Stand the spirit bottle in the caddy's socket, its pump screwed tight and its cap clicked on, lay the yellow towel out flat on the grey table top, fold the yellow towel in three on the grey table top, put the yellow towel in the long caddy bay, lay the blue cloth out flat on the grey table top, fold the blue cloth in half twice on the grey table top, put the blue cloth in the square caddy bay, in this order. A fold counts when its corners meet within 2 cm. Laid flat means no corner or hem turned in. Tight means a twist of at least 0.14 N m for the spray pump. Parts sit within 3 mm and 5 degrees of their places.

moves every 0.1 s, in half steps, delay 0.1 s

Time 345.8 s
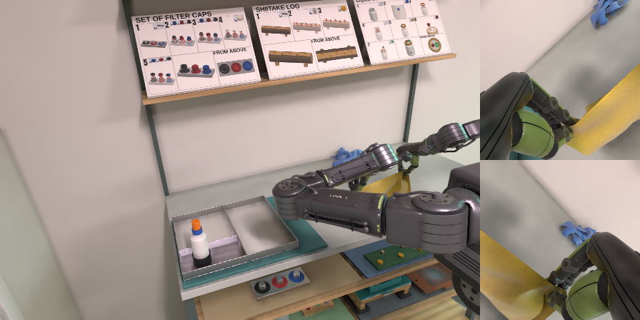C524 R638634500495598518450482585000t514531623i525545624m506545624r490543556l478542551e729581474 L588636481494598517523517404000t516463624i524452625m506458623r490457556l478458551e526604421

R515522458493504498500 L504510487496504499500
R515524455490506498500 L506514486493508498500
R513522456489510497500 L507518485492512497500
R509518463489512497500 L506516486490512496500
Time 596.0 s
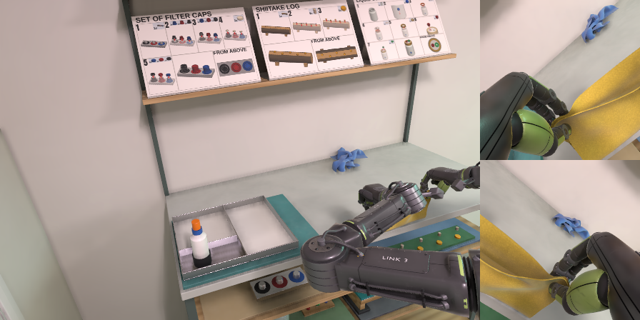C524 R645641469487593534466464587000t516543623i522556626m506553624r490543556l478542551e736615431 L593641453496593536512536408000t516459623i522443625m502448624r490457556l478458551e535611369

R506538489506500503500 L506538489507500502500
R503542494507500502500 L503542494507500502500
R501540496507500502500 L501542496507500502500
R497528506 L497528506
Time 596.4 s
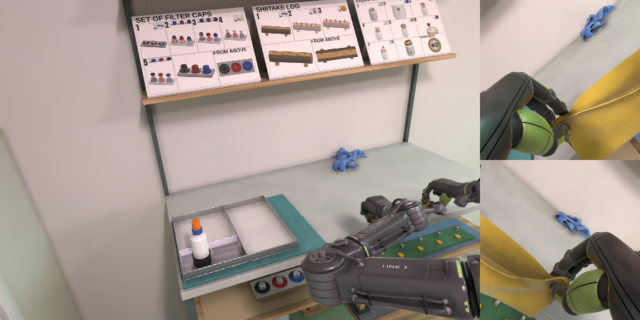C524 R646650467486591538467459585000t516543623i522556626m506553624r490543556l478542551e738620429 L594650451495591540512541409000t516459623i522443625m502448624r490457556l478458551e535617367

R494512520501500501500 L493512518e503500506
R490502532 L490504535
R487498541 L489500544
R487496544e484490510 L488496542
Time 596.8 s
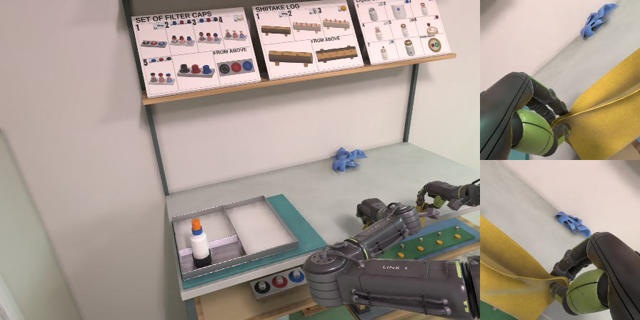C524 R644653472485591539467458585000t516543623i522556626m506553624r490543556l478542551e737622428 L593653457495591541512542410000t516459623i522443625m502448624r490457556l478458551e536618367

R489496541 L487496538
R490496535 L488496534
R490496530 L490496530
R493494524 L491494522
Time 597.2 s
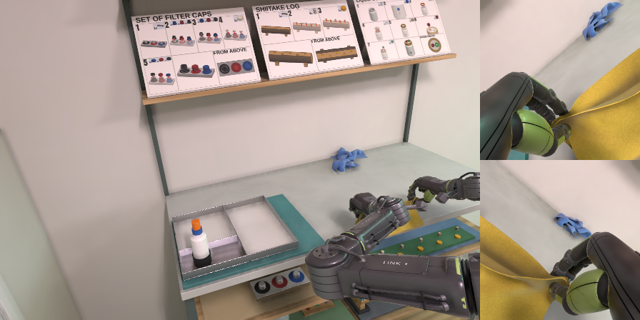C524 R641653481485591539467459585000t516543623i522556626m506553624r490543556l478542551e734621430 L590653465495591541512541410000t516459623i522443625m502448624r490457556l478458551e538618370

R496496515 L493494515
R498496507 L496496507
hold
hold
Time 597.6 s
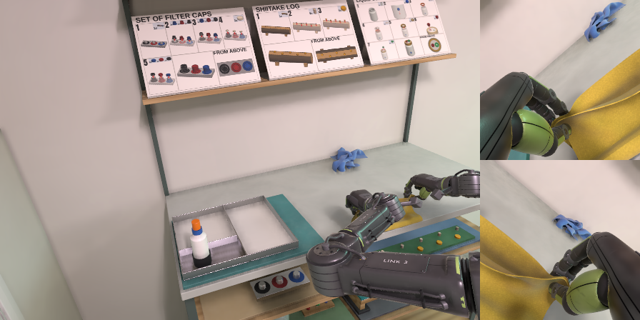C524 R640652484485591539467458585000t516543623i522556626m506553624r490543556l478542551e732621431 L589653468495591541512542410000t516459623i522443625m502448624r490457556l478458551e539617372

R501498499
hold
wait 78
R500502503496500499500 L500502503497500500500
R498506507492500497500 L498508510492500500500
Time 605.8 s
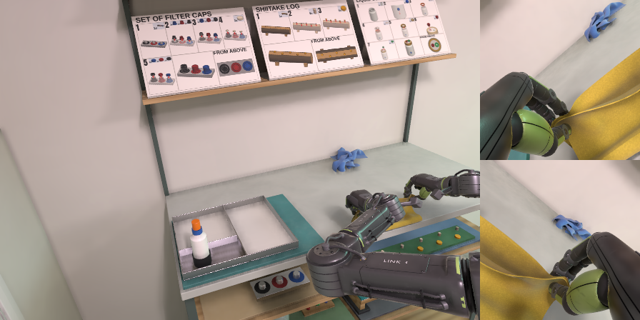C524 R640653485485591539467459585000t516543623i522556626m506553624r490543556l478542551e732621431 L589653468495591541512542410000t516459623i522443625m502448624r490457556l478458551e539617372

R497510514487500496500 L496512515486500497500
R495516518485500493500 L495514518482500495500
R494516523482500493500 L494514520480500497500e514480529
R494516523480500491500e473480515 L493514521479500498500
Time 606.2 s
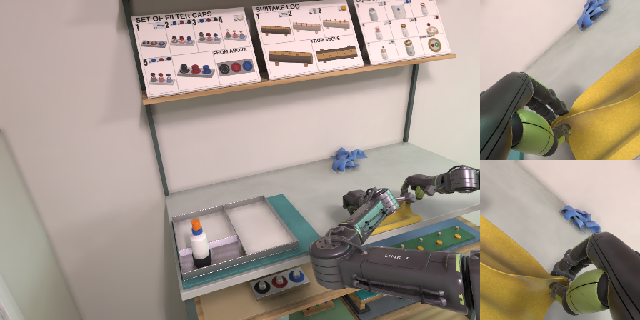C524 R639656488489595529465469589000t516543623i522556626m506553624r490543556l478542551e729619432 L588656472497595531513531406000t516459623i522443625m502448624r490457556l478458551e540616375

R494514523482500493500 L494514523479500498500
R494512523482500493500 L493514521482500498500
R494514523482500493500 L493514521482500498500
R494512523483500494500 L494512523482500498500
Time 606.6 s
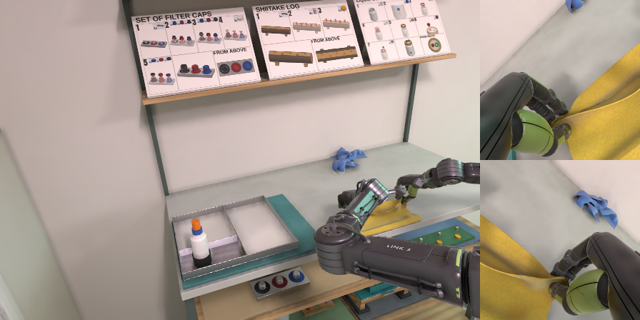C524 R637660493494599515464484592000t516543623i522556626m506553624r490543556l478542551e723616435 L586660476498599516513516402000t516459623i522443625m502448624r490457556l478458551e544612381

R495510518486500494500 L495510518484500498500
R497506514490500496500 L496506513490500498500
L497502506494500500500
hold
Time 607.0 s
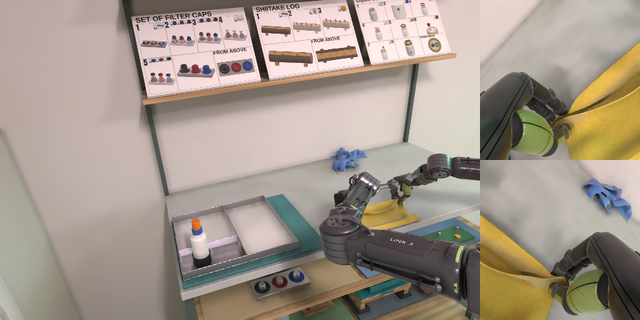C524 R636662496498600505464495593000t516543623i522556626m506553624r490543556l478542551e716615437 L585663480500600505513505401000t516459623i522443625m502448624r490457556l478458551e549611386

R503498497500500500500
hold
hold
hold
R500492500 L499492499
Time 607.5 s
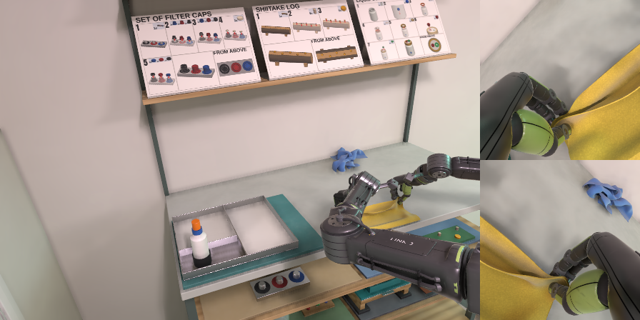C524 R636662496498600505464495593000t516543623i522556626m506553624r490543556l478542551e716615437 L585663480499600505513505401000t516459623i522443625m502448624r490457556l478458551e549611387

R500484500 L500484500
R499476501503500500500 L499474501503500500500
R499472504 L500470503
R498466507504500501500 L497466506503500500500
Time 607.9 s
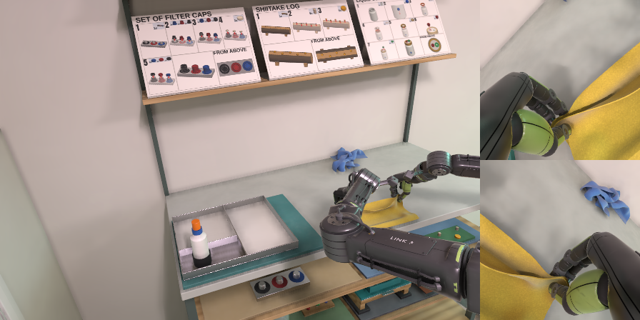C524 R636659497498600506464494593000t516543623i522556626m506553624r490543556l478542551e716614437 L585659481499600506513506401000t516459623i522443625m502448624r490457556l478458551e549610387

R497464508 L497464508503500500500
R497464508 L498464510503500500500
R497462511504500501500 L498464510504500501500
R497460511506500503500 L497460511507500502500e501480504
